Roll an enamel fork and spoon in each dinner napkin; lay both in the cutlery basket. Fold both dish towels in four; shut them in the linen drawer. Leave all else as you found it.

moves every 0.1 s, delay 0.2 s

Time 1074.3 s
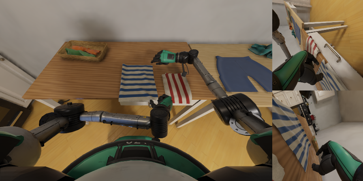C557 R536609378449571549415451482018t515524624i515570626m506544574r490540566l478539559e589579282 L530612305468562572405474481018t515477624i516431625m506456574r490460566l479461560e441590278 E500552

R507484486497507504500 L495486491500501497500
R504489491498505503500 L497491494500500498500
R502495496
hold
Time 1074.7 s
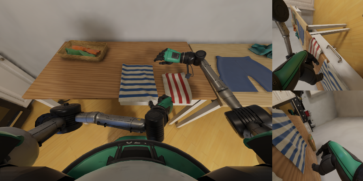C557 R539602373451571551416446493018t515524624i515570626m506544574r490540566l478539559e598582272 L528606301473564572404479483018t515477624i516431625m506456574r490460566l479461560e438590277 E500552

hold
hold
hold
B495499500
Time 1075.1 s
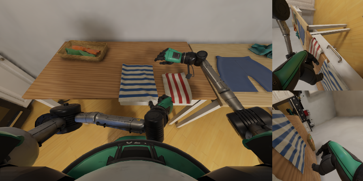C557 R540602372451570551416446494018t515524624i515570626m506544574r490540566l478539559e600582271 L528606301473564572404479483018t515477624i516431625m506456574r490460566l479461560e438590277 E500552

B483498501
B467497502
B457496503
B456496503
B466497502
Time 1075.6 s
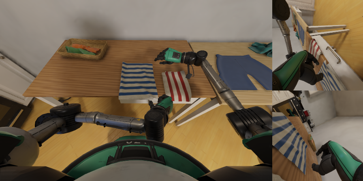C558 R540602372451571551416446495018t515524624i515570626m506544574r490540566l478539559e600582268 L528607300473565572404479483018t515477624i516431625m506456574r490460566l479461560e438590274 E500552

B483498501
hold
R499505508
hold
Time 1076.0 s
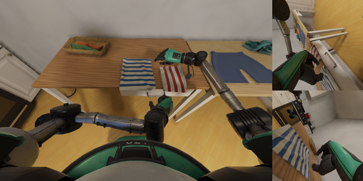C557 R540600373451570552416446494018t515524624i515570626m506544574r490540566l478539559e599582273 L528606302473563573404479483018t515477624i516431625m506456574r490460566l479461560e438590279 E500552

hold
hold
hold
hold
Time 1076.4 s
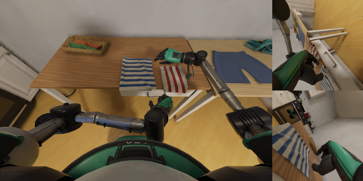C557 R539602372451570551416446494018t515524624i515570626m506544574r490540566l478539559e599582271 L528606301473564572404479483018t515477624i516431625m506456574r490460566l479461560e438590277 E500552

hold
hold
hold
R501499491499504503500t500496500i500504500 L492500501501499493500t500505500i499494500
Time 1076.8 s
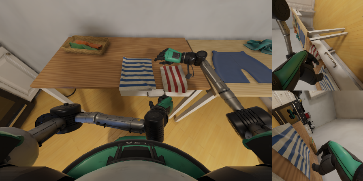C557 R539602372451570551416446494018t515524624i515570626m506544574r490540566l478539559e599582270 L528606301473564572404479483018t515477624i516431625m506456574r490460566l479461560e438590276 E500552

R502500484497509505500t500494500i500506500 L484502504502499487500t500506500i499493500
R502500480497511506500 L479503505502499484500
R500499480497511507500 L480502505502499483500i500498500
R501500480497510507500 L480502505502498483500
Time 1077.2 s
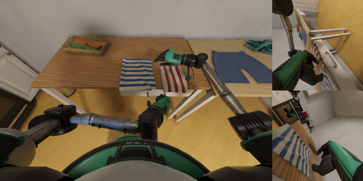C557 R540602369451570553418443500023t515521624i516573626m506544574r490540566l478539559e601583266 L525607302478565573402488482024t515480624i515426625m506456574r490460566l479461560e431590274 E500552

R501500480497510507500 L480503504502498484500
R501500481497511507500 L480503505503499484500
R501500481497511507500 L480503506503499484500
R502500480497510507500e510498472 L480503506502499483500
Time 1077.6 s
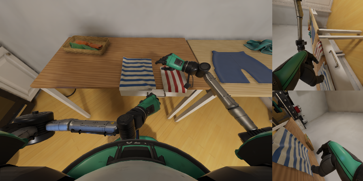C557 R541601361453568557425436515027t515518624i515576626m506544574r490540566l478539559e606586253 L517608304492567574403511480027t515482624i515424625m506457574r490460566l479461560e414587266 E500552

R502500480496510507500e510496473 L480503506502498483500
R502500480496510507500e509495474 L481503505502498484500
R500500480497511507500e507495474 L481504505503498484500
R500501481497511506500e506495476 L481504505503499484500
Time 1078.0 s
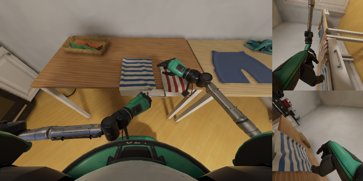C557 R542601353456566561435430529027t515518624i515576626m506544574r490540566l478539559e610585242 L510609306507564576409535479027t515482624i515424625m506457574r490460566l479461560e400582256 E500552

R498503482497510506500e502497477 L481505505502499484500
R497507484498508507500e490509475 L482506507500497484500
R496511485500506508500e475521471 L483508508498495484500
R495515486501505508500e463527468 L484509508497494485500
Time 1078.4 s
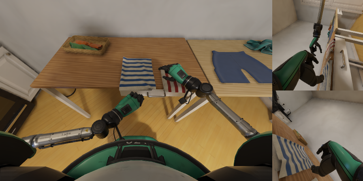C557 R542602346459565564447426542027t515518624i515576626m506544574r490540566l478539559e613583232 L502610308519559579419555479027t515482624i515424625m506457574r490460566l479461560e392577246 E500552

R494515486501505507500 L484509508498494485500
R493516486501506507500 L485510508498495485500
R493516487501506508500 L485511508497495484500
R492516487501505508500 L485510509497494484500
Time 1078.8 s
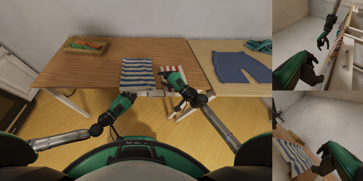C557 R540607340458561567459421545027t515518624i515576626m506544574r490540566l478539559e600592219 L496614312526556579435570472027t515482624i515424625m506457574r490460566l479461560e391576241 E500552

R493516486501505508500 L485510508497494485500
R493516486501505508500e459505480 L485510508497495485500
R493517486501505508500e466502483 L484510508497495485500
R493516487501505507500 L484510508497495485500
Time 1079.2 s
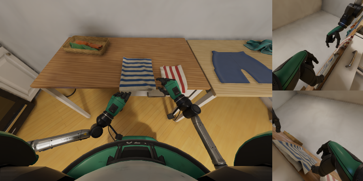C557 R537613334457555572472416547027t515518624i515576626m506544574r490540566l478539559e580599208 L490618315532553579454581464027t515482624i515424625m506457574r490460566l479461560e391577240 E500552

R493515488501505507500 L485511508497494485500
R493515488501505508500 L485510509497494485500
R493515487501505508500e472496491 L484510509497494485500
R493515487500505508500e481495493 L484510509497495485500
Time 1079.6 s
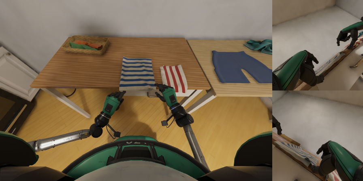C557 R534620329456549575484413547027t515518624i515576626m506544574r490540566l478539559e565599201 L483622318538548579475588459027t515482624i515424625m506457574r490460566l479461560e392579240 E500552

R494514489500504507500e486496495 L486510508497495486500
R496510493500503505500e490498497 L492506505498496491500
hold
L499500500
